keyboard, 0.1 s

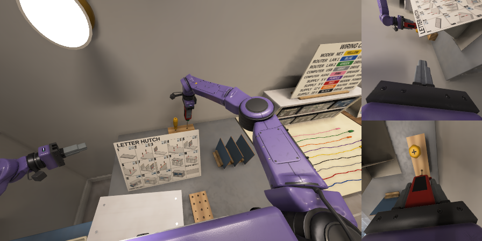R 43 535 542, 0 100 0, -20 0 98, 46. L -437 480 273, 72 31 62, -24 95 -20, 0. Base. Head -10 48. Camera 761, 0 74 67, 100 0 0

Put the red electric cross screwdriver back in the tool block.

R> f2 x10
